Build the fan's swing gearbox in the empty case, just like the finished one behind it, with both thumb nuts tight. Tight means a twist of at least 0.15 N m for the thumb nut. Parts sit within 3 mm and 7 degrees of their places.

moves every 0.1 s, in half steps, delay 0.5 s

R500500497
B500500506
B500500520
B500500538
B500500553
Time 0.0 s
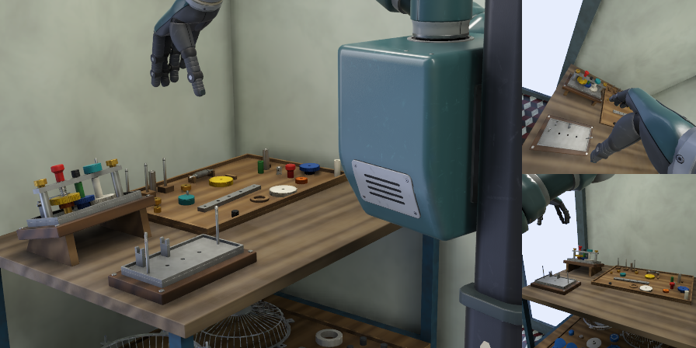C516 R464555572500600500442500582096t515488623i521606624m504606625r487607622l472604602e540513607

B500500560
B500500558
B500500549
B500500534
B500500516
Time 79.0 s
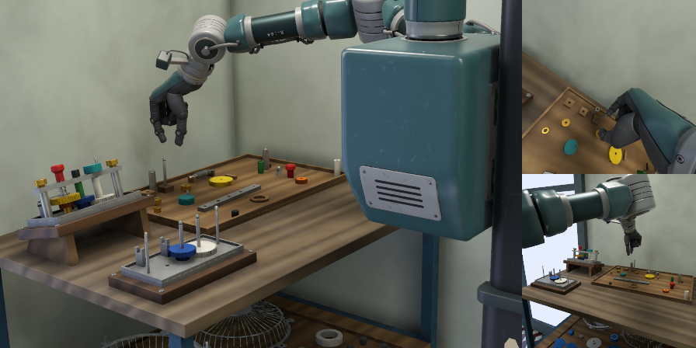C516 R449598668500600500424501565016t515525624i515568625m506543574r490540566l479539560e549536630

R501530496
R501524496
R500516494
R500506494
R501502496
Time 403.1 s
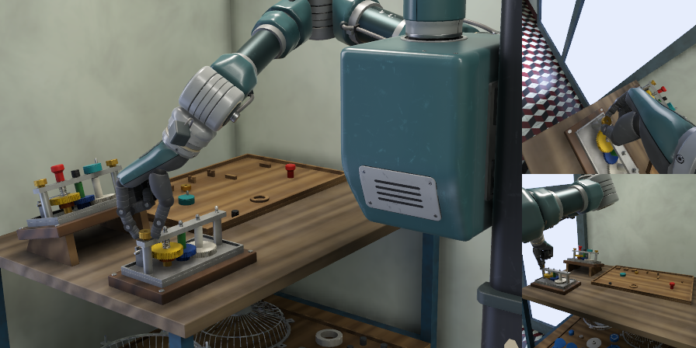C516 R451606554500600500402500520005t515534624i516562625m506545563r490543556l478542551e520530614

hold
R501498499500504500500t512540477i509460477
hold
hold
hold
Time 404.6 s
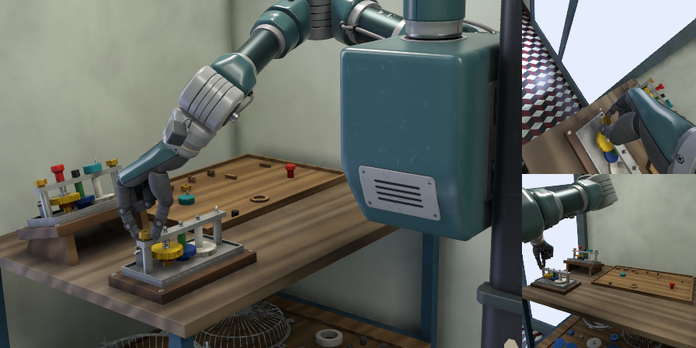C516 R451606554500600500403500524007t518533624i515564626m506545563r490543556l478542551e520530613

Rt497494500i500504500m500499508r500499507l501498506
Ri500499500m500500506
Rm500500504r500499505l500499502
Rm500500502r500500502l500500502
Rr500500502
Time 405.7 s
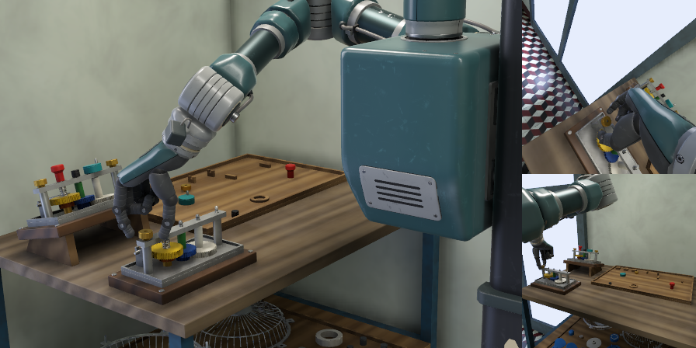C516 R451606554500600500403500525023t516521624i515574625m506543574r490540566l478540559e520530613

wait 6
R500500497500506500500
R501500499500512500500
R503500497500514500500
R501500496501514501500
R500500497501512501500
R500500497500512500500
R500500497501514499500
R500500497501514499500
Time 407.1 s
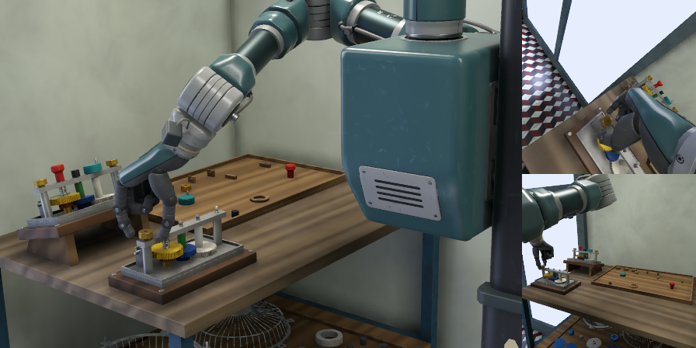C516 R451606554500600500405500530023t516521624i515574625m506543574r490540566l479539560e519530612

R500498497500514500500
R501498499500514500500
R501500499500512500500
R500500497500512500500
hold
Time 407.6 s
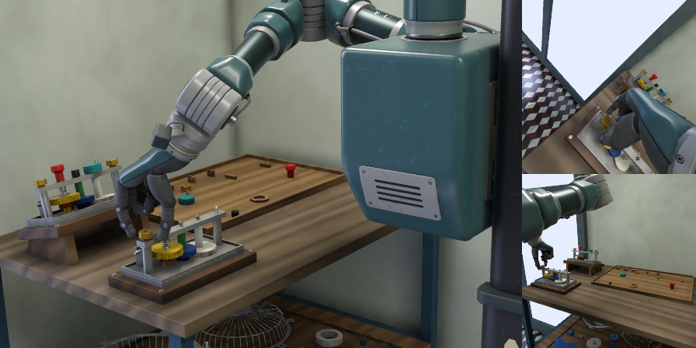C516 R451606554500600501409500542023t516521624i515574625m506543574r490540566l479539560e516531610

hold
hold
Rt500504500i500496500
hold
Ri500495500
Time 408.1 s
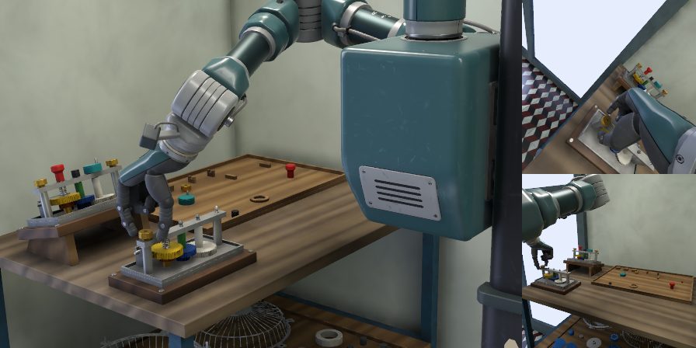C516 R451606554500600500415500552023t516521624i515574625m506543574r490540566l479539560e514531608

Rt499503500i499495500
Rt499503500
Ri500495500
Rt500503500i501495500
Rt500503500i501495500
Rt500503501i500499500
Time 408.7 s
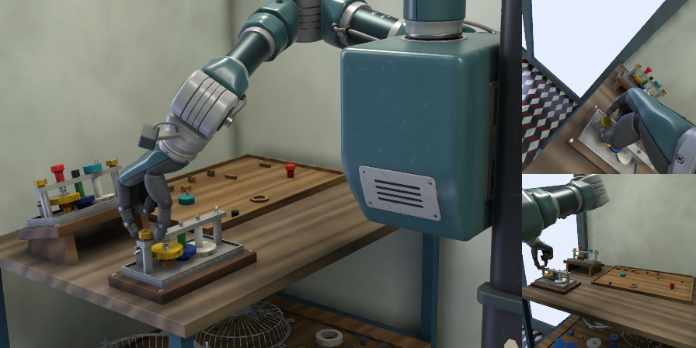C516 R451606554500600500415500552017t516524624i515569625m506543574r490540566l479539560e514531608

Rt500504500
Rt500504500i500500499
Rt500505500
Rt500504500
Rt501507498i501491498r500500499l500500499
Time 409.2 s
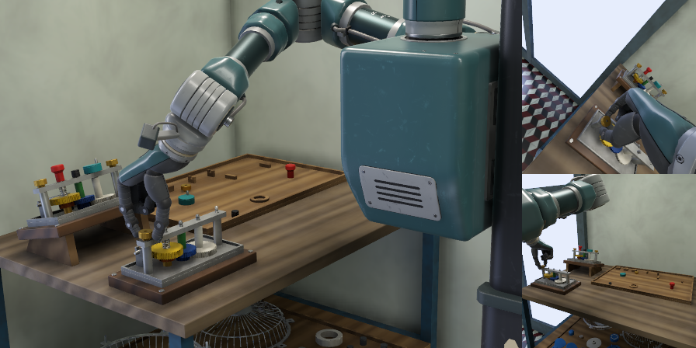C516 R451606554500600500415500552011t515528624i515565626m506543574r490540566l479539560e514531608

Rt503523490i504475491m500500498r500500497l500500498
Rt505537480i507461480m500500497l501500497
Rt506541477i508459477m500500497r500500497
Ri508459476m500500497r500500497l501501497
Rm500500497r500500497
Rm500500497r500500497l500500498
Rm500500497r500500497l500500498
hold
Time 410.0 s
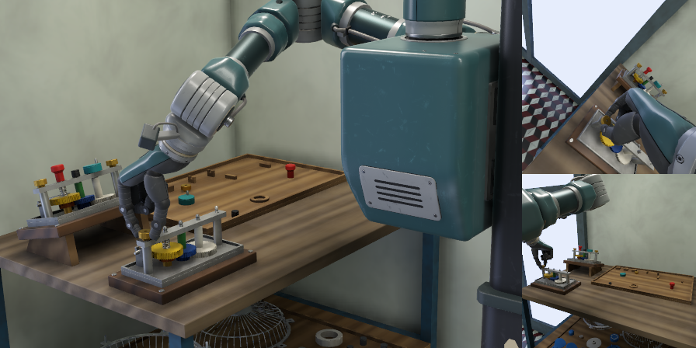C516 R451606554500600500415500552004t514534624i516563625m506544572r490540564l479539558e514531608

Rm500500497r500501497l500501498
hold
Rm500500497r500501498l500501498
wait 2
Rm500501499r500501499l500501499
hold
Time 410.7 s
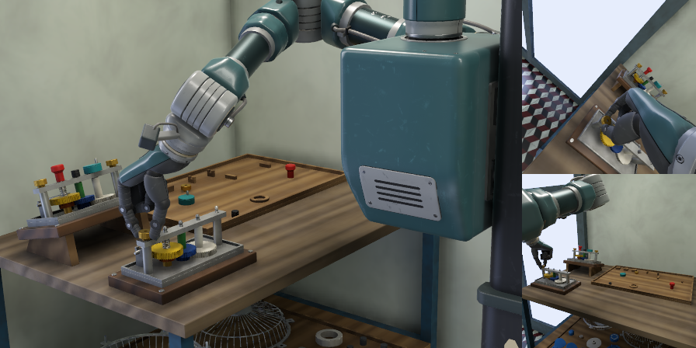C516 R451606554500600500415500552004t513535623i516563625m507544567r490540559l479540553e514531608

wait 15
R501498499500504500500
R501498499500506500500
R501498499500506500500
R498498496500508500500
R498498496500508500500t506537480i508462479r499501499
R498498496500508500500t505530485i506468485m500501499
R500498497500508500500t506534482i507465482
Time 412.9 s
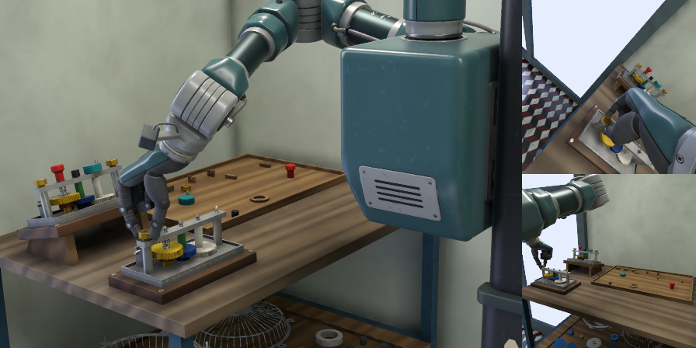C516 R451606554500600500415500553004t513535624i516563625m507545563r490542556l478542551e514531608

R500498497500508500500t507538479i508462479
R500498497500508500500t507538480
R500498497500508500500t506531485i506469485r500501499l500501499
R500498497501506499500t505523491i504476491m500500499
R500498497501506499500t505518493i503481493
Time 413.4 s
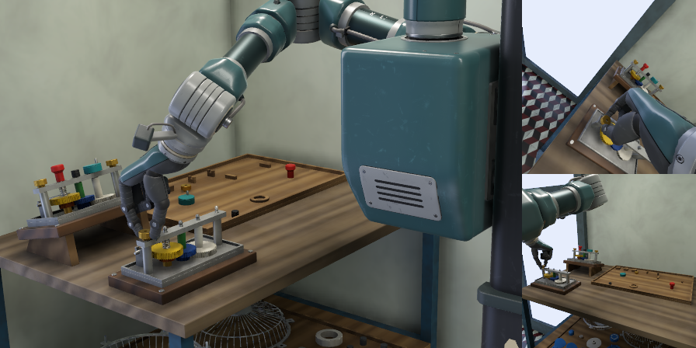C516 R451606554500600500419500559004t513535623i515563625m507545563r490543556l478542551e513531606

R500498497501508501500
R501500499500508500500m500500501l500499501
R503500497500508500500t506522492i504479492r500500501
R501498496500508500500t507526490i505475490
R500498497500508500500t507530487i505471487l501500500
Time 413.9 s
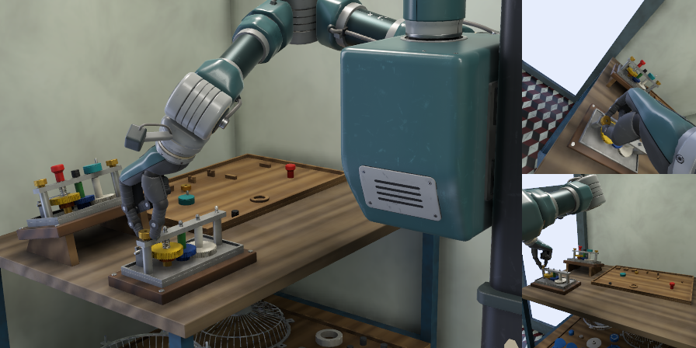C516 R451606554500600500424500564005t512534623i515563625m507546562r490543555l478542550e511531605

R500498497500508500500t508534484i506467484
R501498496500508500500t509537481i507464481
R501498496500508500500t511541477i508461477
R501498496500508500500t511540477i507461477
R501498496500508500500
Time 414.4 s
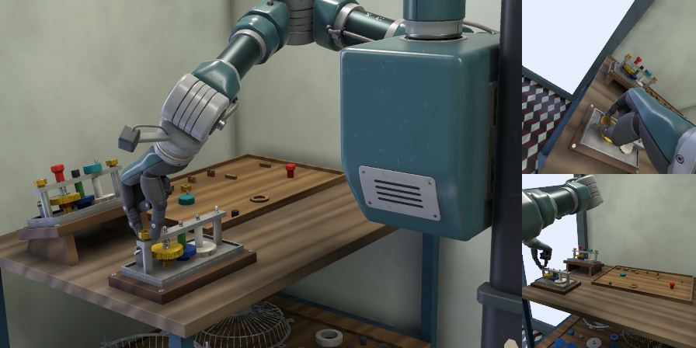C516 R451606554500600500428500570005t512534623i515563625m507546562r490543556l477542551e510531603

R500498497500508500500
R500498497500508500500
R500498497500508500500t512533483i506466482r500500499
R500498497500508500500t512526489i504473488m500500499r500501498l500501499
R500498497501508499500t512520493i503480492
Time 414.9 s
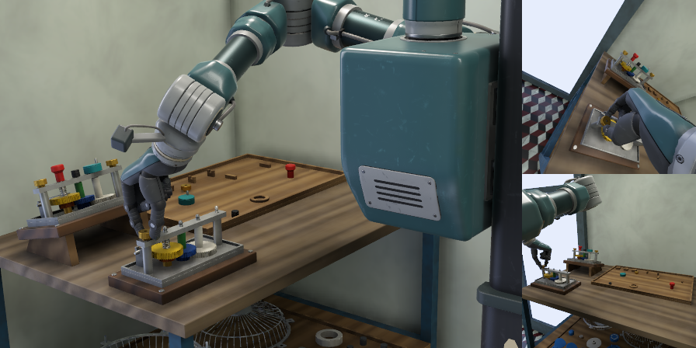C516 R451606554500600500434500575004t510535623i516562625m507546562r490543556l478542551e509531602

Rt512525490i503475490r499500500
R501498496500502500500t512530487i504472487r500499501l500499501
Rt511534483i502467483m500500501
Rt511533484
R503500500t512534483l501500500
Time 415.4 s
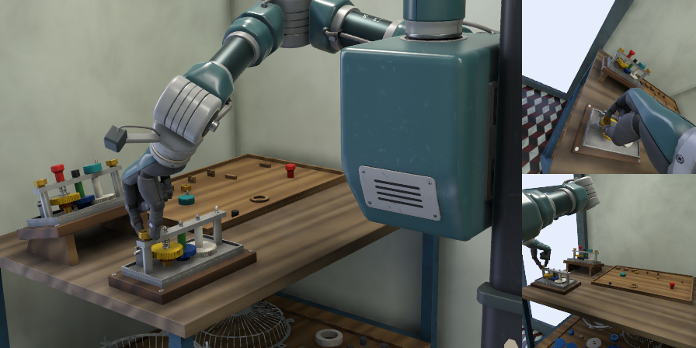C516 R451606554500600500440500580004t509535623i516562625m507546562r490544555l478542550e508532601

Rt507518494i502482494
Rt500501500i502500500m500500499l500501500
Rt500499500i502501500l499500500
Rt500499500i501501500
Rt501498500i501501500
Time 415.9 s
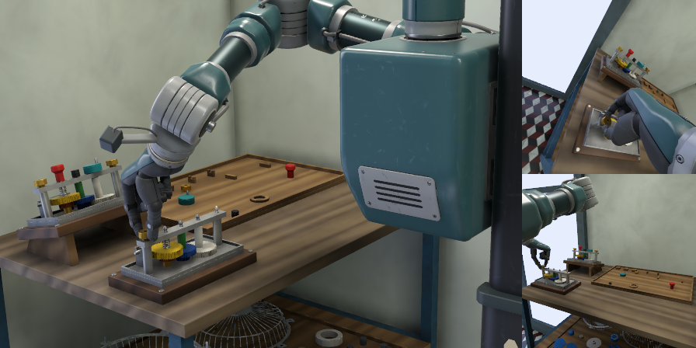C516 R451606554500600501441499581005t511534623i517562625m507546562r490543555l477542551e507532600

Rt501497500i501502500m500500501l501500500
Rt502488500i499510500m500499505r500499502l501499503
Rt503489500i498511500m500500507r500498506l502498505
Ri497507500m500498509r500499505l502497505
Ri498501500m499499508r500497505l501499505
Ri498498500r500498504
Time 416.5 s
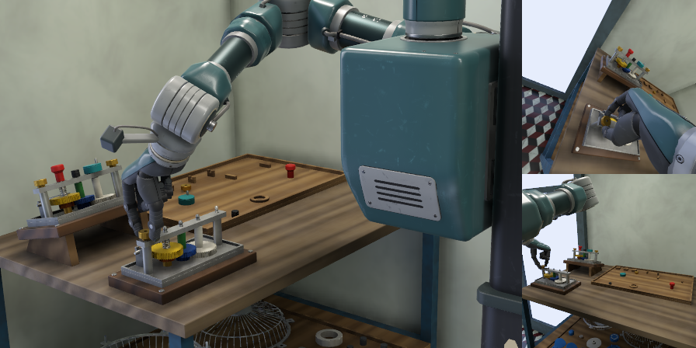C516 R451606554500600501441500581009t511532624i518565626m507546561r490543556l477542550e507532600

Rl500500503
Rt501500501m500500501r500500502
Rm500500501r500500502
Rr500501501l500500501
Rr500501501
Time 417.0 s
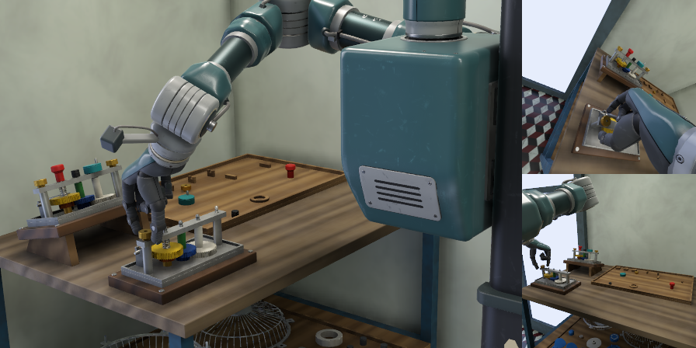C516 R451606554500600501441500581024t514520624i516575626m507544571r490541561l479539556e507532600

Rr500501501
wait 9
R501500499500486500500
R501500499500474500500
R501498499500468500500
R501500499500468500500
R501500499500468500500
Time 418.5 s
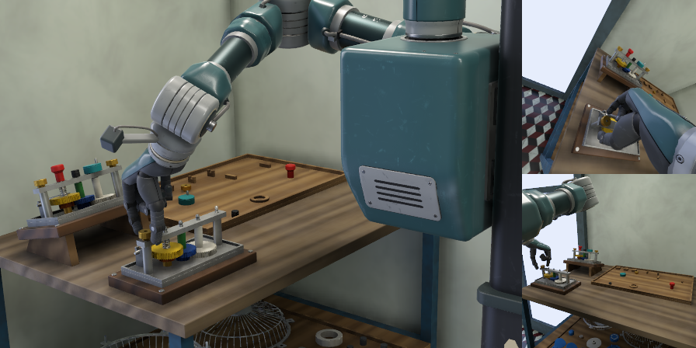C516 R451606554500600501441500581023t515520625i515574626m506543574r490540566l479539559e507532600

R501500499500466500500
R500500500500466500500
R501500499500468500500
R500498497500468500500
R500498497500468500500
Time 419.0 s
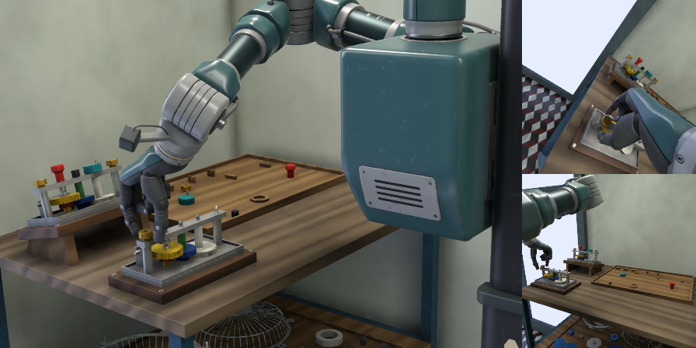C516 R451606554500600501425500566023t515520625i515574626m506543574r490540566l479539559e511531604

R500498497500468500500
R500500497500470500500
R500500497500482500500
hold
hold
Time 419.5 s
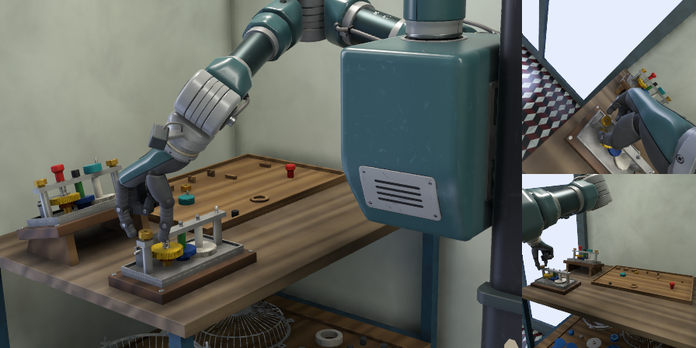C516 R451606554500600501408500540023t515520625i515574626m506543574r490540566l479539559e516531610

Rt500504500i500496500
Rt500506500i500494500
Rt500506500i500494500
Rt500506500i500494500
Rt500506500i500494500
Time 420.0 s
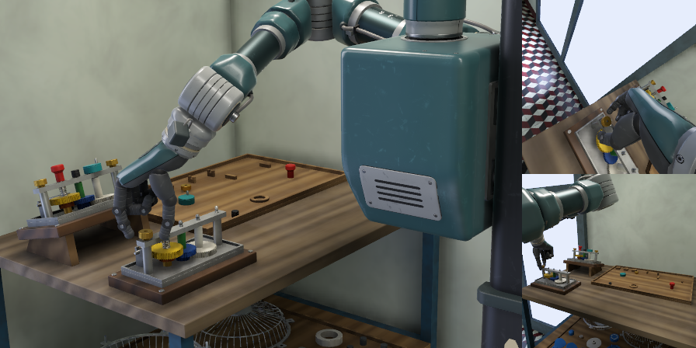C516 R451606554500600501402500521023t515520625i515574626m506543574r490540566l479539559e520531614

Rt500505500i500494500
Rt500505500i500493500
Rt500506499i500498499
Rt500502499i501496499
Rt501512496i502486495m500500499r500500499l500500499
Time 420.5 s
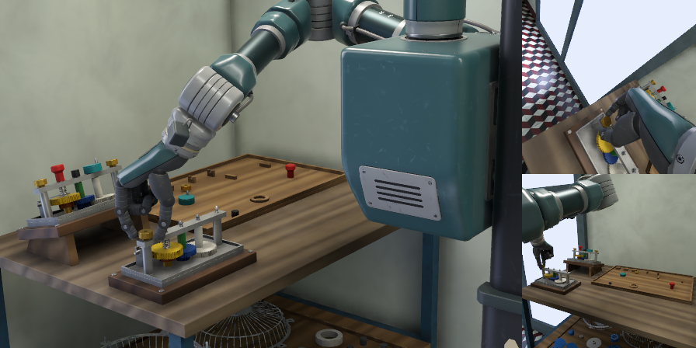C516 R451606554500600501402500521013t515527625i515567626m506543574r490540566l479539559e520531614

Rt502522492i504475491m500500497r500500497l501500497
Rt503528489i505470487
Rm500500497r500500497
Rt503528488m500500497r500500497l501500498
R501500496500498500500m500500497l500500498
Rm500500497r500500497l500500498
Rt502527489m500500497r500500497l500500498
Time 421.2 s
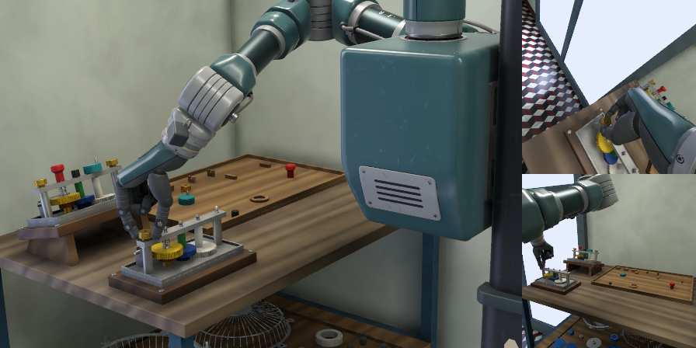C516 R451606554500600501402500521006t515533624i515562626m506544573r490540565l479539559e520531614

hold
Rm500500497r500501497l500501498
hold
Rm500500497l500501498
R501500496500500500500
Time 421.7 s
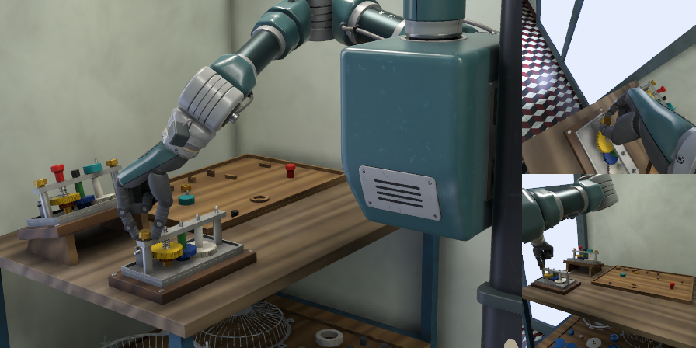C516 R451606554500600501402500520005t516533624i516562626m506544569r490540561l479539555e520531614

R501500496500506500500m500501498r499501499l500501499
R500498497500510500500
R500498497500510500500
R501498499500512500500r500502499
R501498499500512500500
R503500497500512500500
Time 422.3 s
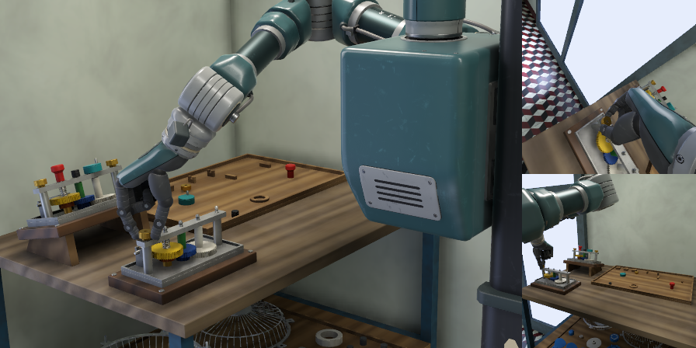C516 R451606554500600501402500521005t516533624i516562626m506544564r490541557l479541552e520531614

R503500497500512500500
R503500497501512499500
R503498497501512499500t505527489
R503498497500512500500
R501500499500512500500
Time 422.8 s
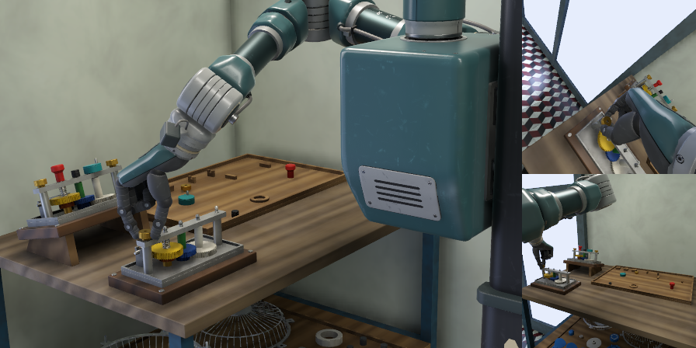C516 R451606554500600500405500532005t514533624i516562626m506545563r490543556l478541551e519531612

R501500499500512500500t507526489
R501500499500512500500
R501500499501512499500
R503498500501512499500
R503498500500512500500t509527489
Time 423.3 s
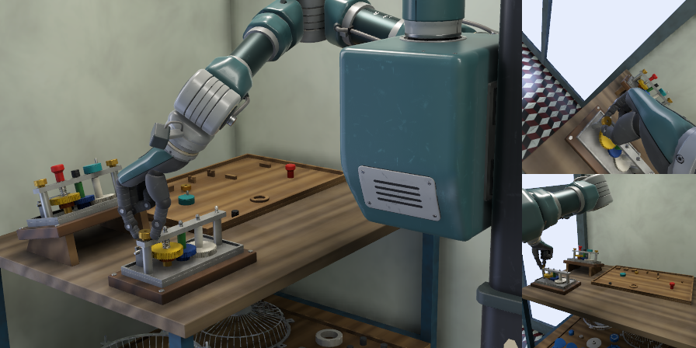C516 R451606554500600500409500542005t513534624i517562626m506545563r490543556l478541551e516531610

R503498500500512500500
R503498500500512500500
R503500500500510500500
hold
R503498500501504499500t511527488
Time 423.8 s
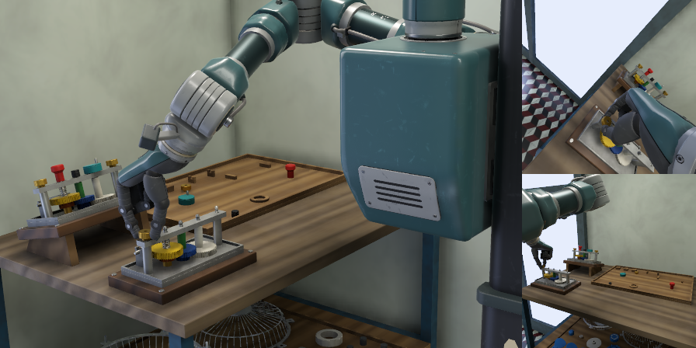C516 R451606554500600500414500552005t512534624i517562626m506545563r490543556l478541551e514531608

R503498500501506499500
R503498500500506500500
R503498500500506500500
Rt512527488
hold
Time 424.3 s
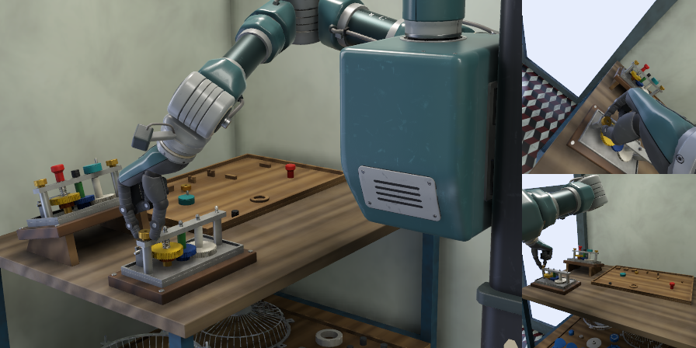C516 R451606554500600500418500558005t512534624i517562626m506545563r490543556l478541551e513531607

hold
hold
hold
Rt512527488
hold
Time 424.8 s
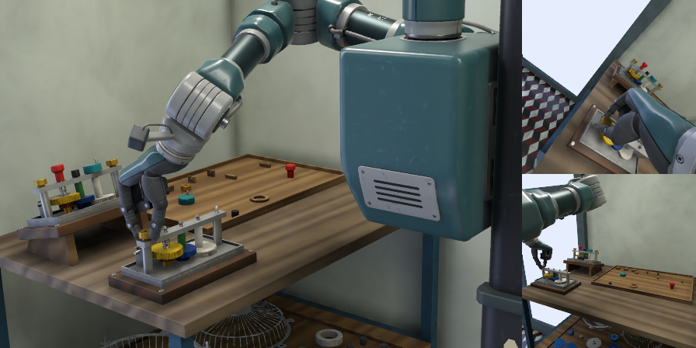C516 R451606554500600500421500561005t513533624i517562626m506545563r490543556l478541551e512531606

hold
hold
hold
hold
hold
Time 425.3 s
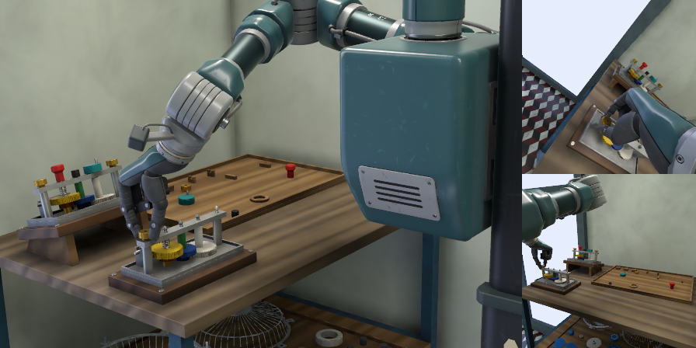C516 R451606554500600500421500561005t514533624i517562626m506545563r490543556l478541551e512531606

hold
Rt506514495i501485495
Rt500501500i500499500
Rt500499500i500501500
Rt500499500i500502500
Rt501498500
Rt501497500i500502500
Rt500491500i499507499m500499504r500498504l500500502
Rt500492500i498508499m500499506r500499503l500499503
Ri498505499r500498507l501498506
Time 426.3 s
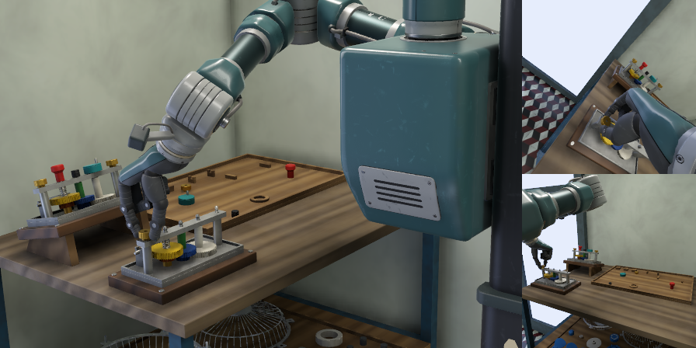C516 R451606554500600500421500561008t514532624i517564626m506545563r490543556l478541551e512531606

Ri499501500m500500506r500500504
Rm500500506r500500504l500500503
Rr500500502l500500502
R500496497m500500502r500500502l500500502
R501486499m500500501
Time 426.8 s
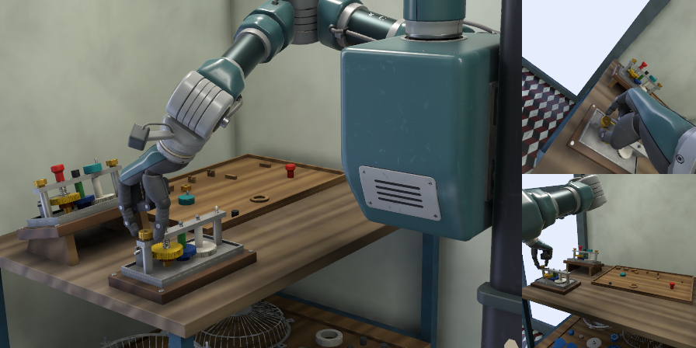C516 R451606554500600500421500561020t515523624i516572625m506544567r490542559l478541553e512531606

R501472499r500500502
R501462499r500499501l500500501
R501466499r500499501
hold
R500496497
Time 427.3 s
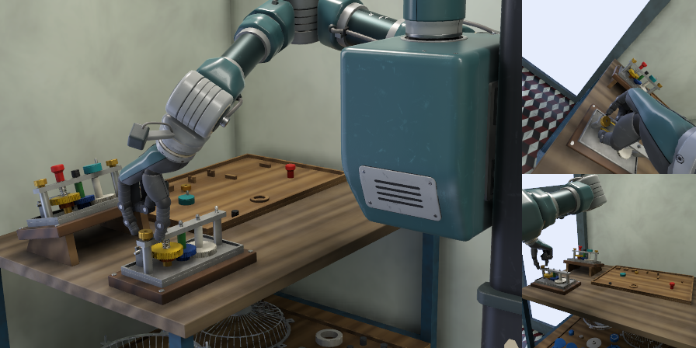C516 R451605554501600500421500561021t515522624i516572625m506544573r490541564l479539559e512531606

hold
hold
R501490508
R502482525
R504484549500502500500
